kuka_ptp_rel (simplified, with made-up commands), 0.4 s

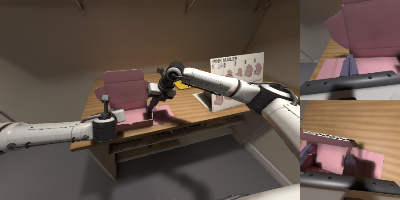R joints 78 42 -75 98 -100 74 -123, 544 -123 861, 26 31 -92, 0 -95 -32, 0. L joints 82 26 -101 115 21 -91 101, 563 91 867, 83 10 -54, 11 -99 -2, 2. Torso joints 281. Base. Head -14 40. Camera 150 -21 1260, 74 -19 -64, -25 -97 0

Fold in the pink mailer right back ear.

R: PTP_REL {A1 2.77, A2 -11.17, A3 -1.74, A4 -10.71, A5 -0.41, A6 3.69, A7 -0.14}
L: PTP_REL {A1 0.02, A2 -0.07, A3 0.00, A4 0.01, A5 0.01, A6 -0.09, A7 0.01}
L: GRIP(0.4)
